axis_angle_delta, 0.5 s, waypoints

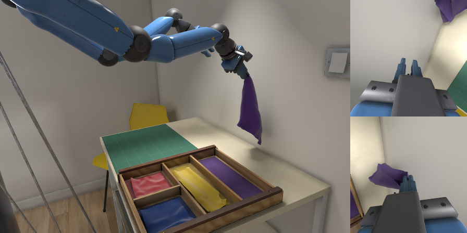R 843 -67 1133, 67 17 -72, 70 17 69, 2. L 808 140 1224, 71 -10 -69, -70 -4 -72, 18. Base. Camera 203 -833 1286, 37 88 -31, 91 -41 -7

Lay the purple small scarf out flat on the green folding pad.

right position: -0.1 0.1 0.1; rotation: -0.57 -0.79 -0.23 0.1; gripper: 0.5
left position: -0.1 0.1 0.0
base: 0.3 12.5 0.1
